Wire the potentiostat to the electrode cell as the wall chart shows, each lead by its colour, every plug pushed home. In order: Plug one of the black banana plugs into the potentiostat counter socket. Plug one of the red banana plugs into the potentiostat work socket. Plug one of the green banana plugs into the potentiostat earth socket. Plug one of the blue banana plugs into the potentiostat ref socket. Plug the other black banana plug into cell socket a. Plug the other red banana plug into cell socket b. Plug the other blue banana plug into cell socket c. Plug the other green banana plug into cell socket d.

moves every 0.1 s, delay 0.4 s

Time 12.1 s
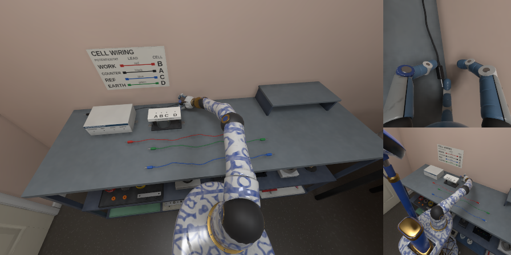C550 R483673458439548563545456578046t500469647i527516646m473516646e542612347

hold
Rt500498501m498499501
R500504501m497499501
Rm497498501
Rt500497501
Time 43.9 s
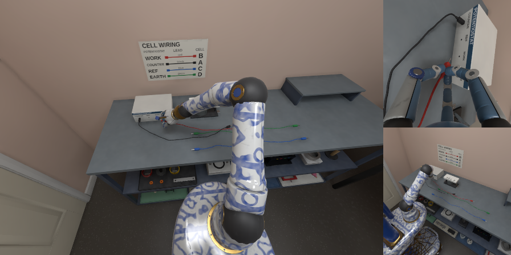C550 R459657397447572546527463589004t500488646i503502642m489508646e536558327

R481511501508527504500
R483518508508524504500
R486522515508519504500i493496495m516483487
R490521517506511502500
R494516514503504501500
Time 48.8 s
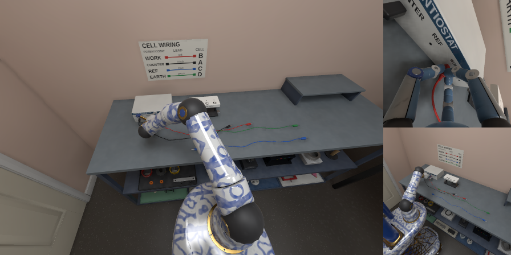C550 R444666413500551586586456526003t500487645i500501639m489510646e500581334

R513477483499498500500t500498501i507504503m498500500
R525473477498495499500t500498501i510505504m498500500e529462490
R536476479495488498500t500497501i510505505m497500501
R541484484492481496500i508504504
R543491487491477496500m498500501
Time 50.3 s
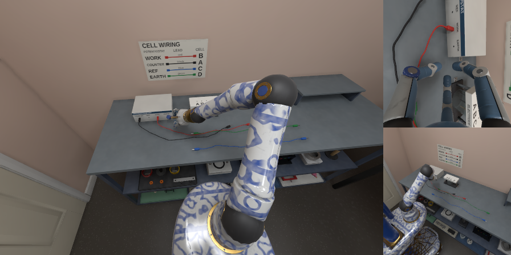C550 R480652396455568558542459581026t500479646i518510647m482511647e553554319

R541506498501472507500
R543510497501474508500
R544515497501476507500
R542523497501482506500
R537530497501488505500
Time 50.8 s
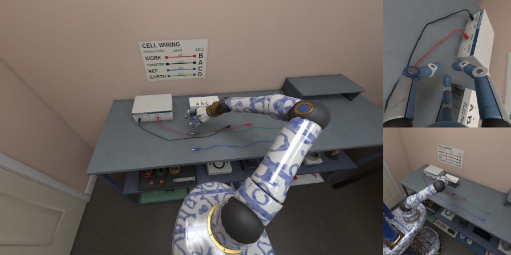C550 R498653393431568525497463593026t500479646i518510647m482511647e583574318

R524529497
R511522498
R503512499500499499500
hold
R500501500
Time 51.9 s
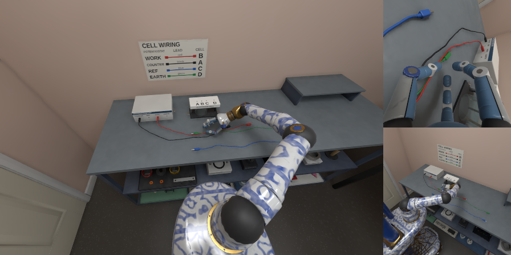C550 R525669389419558493463458583026t500479646i518510647m482511647e593600321

R470500498500503491500
R467503498500502492500
R470508499500502495500
R480510500500501497500e491502508
R489509501
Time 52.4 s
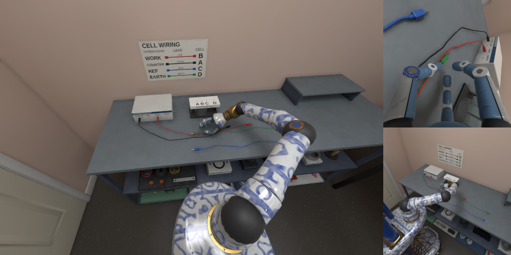C550 R518669389422563495462460584026t500479646i518510647m482511647e591597322

R496507501
R499505501
R500502502
R499501505
R497501509t500499501
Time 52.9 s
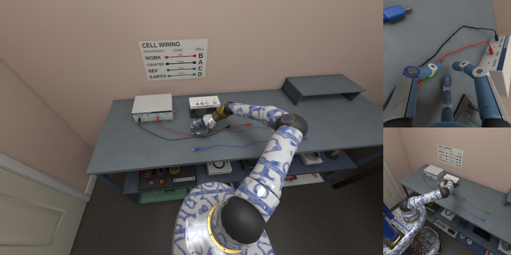C550 R507672389427568496461463584026t500479646i518510647m482511647e585593327

R495501513
R493501515
R494501515500501500500
R495501512
R497501508
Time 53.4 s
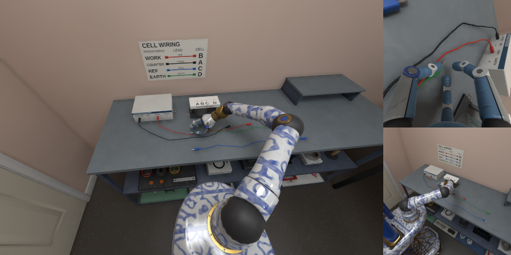C550 R506674392427568496461463584026t500479646i518510647m482511647e583595329

R501499503500500503500
R505497499501500507500
R510496497501500509500
R513497496501500510500
R509498497501500507500
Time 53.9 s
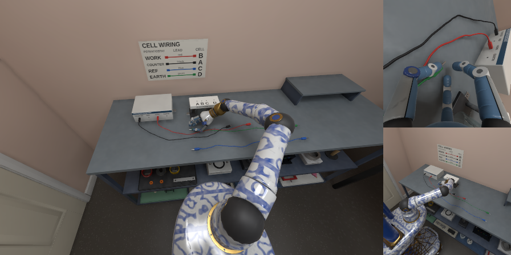C550 R504673397427568496461464585026t500479647i518510647m482511647e579597332

hold
hold
hold
hold
hold
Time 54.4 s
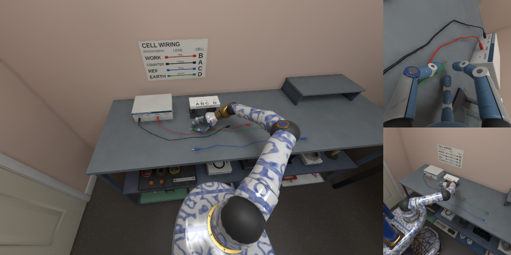C550 R508672396418557497467457584026t500479647i518510647m482511647e585604329

hold
R499501499500504500500
R498502498500510499500
R498503497499518499500
R498505496499522500500
R499507497500517500500
R500507498500509500500
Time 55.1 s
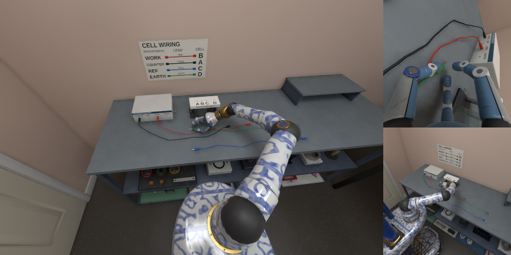C550 R508672396418557497467457584026t500479647i518510647m482511647e586603328

R500505499
hold
hold
hold
hold
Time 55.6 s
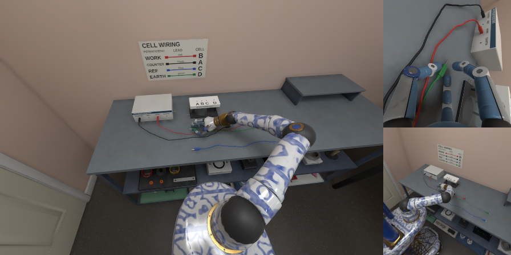C550 R507675395421558521493458591026t500479647i518510647m482511647e592599321

R501501500t500506500i495497500m505497500
R502502499501499500500
R501503499t500506500i495497500m505497500
Rt500506500i495497500m505497500
Rt500503499i496498498m504497498
R500502501t500509496i488493494m513492493
Rt500515492i482490489m520487487
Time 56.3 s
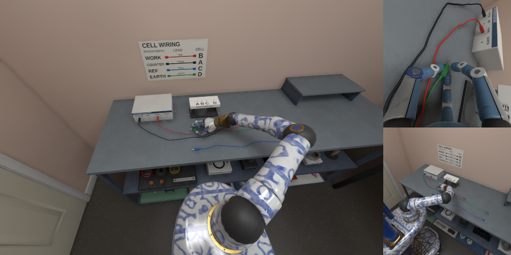C550 R508676394421558521493458590017t500484647i514508647m486509647e593600321

R500501500t500515492i484491490m520486487
Rt500516491i487492490m520485486
R500499500
R499491500i487492491
R498482500499501499500
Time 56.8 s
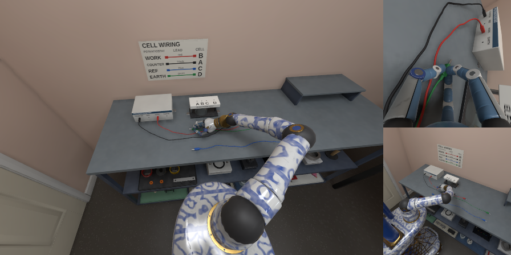C550 R508677395421558521493458590005t500488646i504503643m489509647e593601321

R492470500499508498500t500511495i495497497m514488491
R484464499498515496500
R476467498497521496500
R470476499497525496500t500513493i494496496m515488490
R467484499498528497500
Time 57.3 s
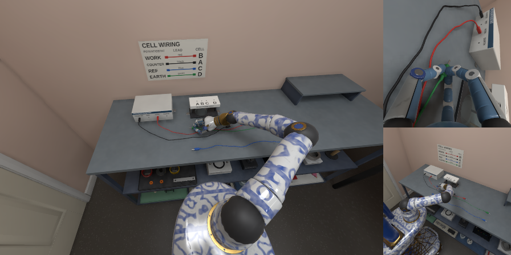C550 R507672395422558522495458591003t500488646i503502642m490509647e592597321

R466489498499528497500i493496495m516487489
R467494498500529498500t500515492i491495494m518486488
R466496498502529499500t500516491i490494493m519485486
R465498498503529500500
R464500498503528500500m519485487
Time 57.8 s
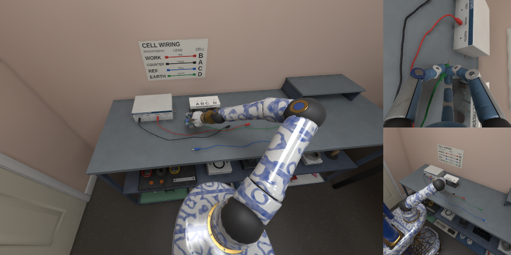C550 R495658396439564547527461588004t500488646i503502642m490509647e578571320

R462504500504528501500i491495494
R460509504506526501500e439525525
R462518512505521501500e447537527
R467526519503514501500
R479524520502507500500
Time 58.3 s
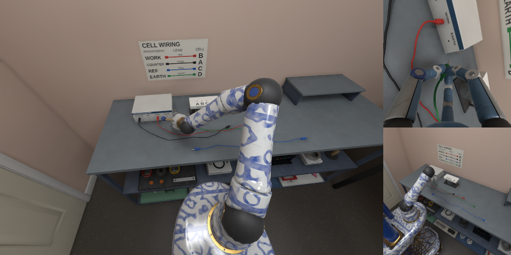C550 R476656397474561575570458558003t500489646i503502642m490509647e547559326

R490517516501502500500
R497509508t500515492i492495495m518484487
hold
R499501500t500510495i497498499m512487492
hold
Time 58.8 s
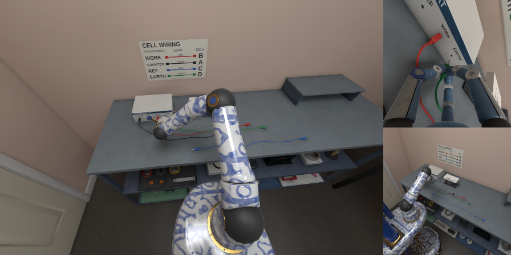C550 R461665405495555583584457534003t500489646i503502642m490509647e523575338

Ri497499499
R500500500m512488492
Rt500510495i498499499m511488492
Rt500509495i499500499
hold
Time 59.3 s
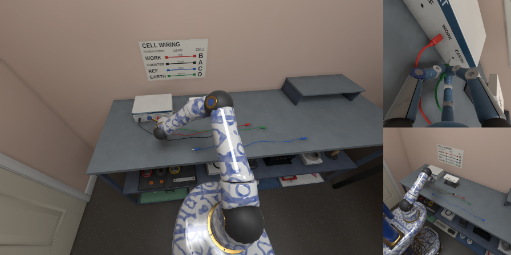C550 R460666406494555583584457534004t500488647i503502643m489509647e522578339

Rm510488493
R500500500501500500500t500510495i497499499m511488492
R499500501504502500500t500511494i496498498m512487491
R499500501507504501500m513486491
R499501501509505501500
R500501502508505501500
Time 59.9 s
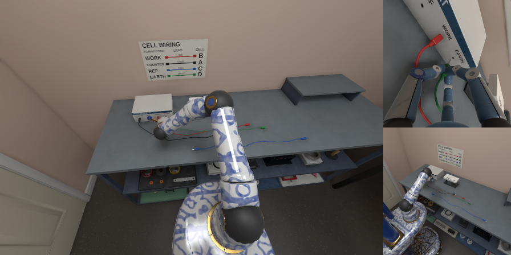C550 R460666407494555583584457534004t500488646i504502643m489509647e522578339

R499501503505503501500
R500500504
R501502505
R502503507
R500502507
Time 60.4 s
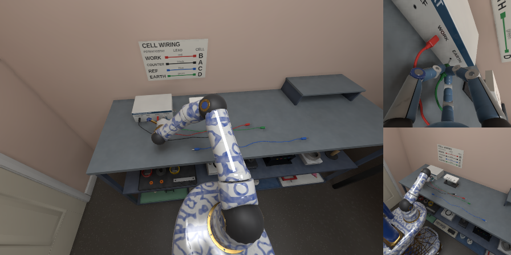C550 R460667408499544590586455523004t500488646i503502643m489509647e517582340

R499499507
R499498507t499512494m514486490
R499499508t499514493i494497497m516485488
Rt499516491i492496495m518484486
Rt499516491i492495495m519483486
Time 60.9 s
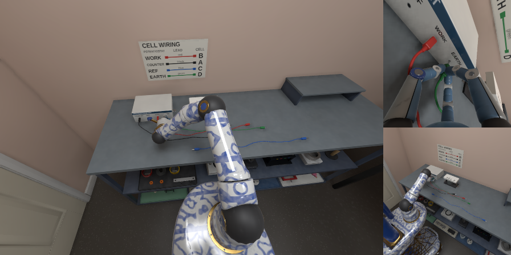C550 R460667411500544590586455522004t500488646i503502643m489509647e517584341

Rt499516491m519484486
Rt499516491
Rt499516491
hold
hold
R500500503
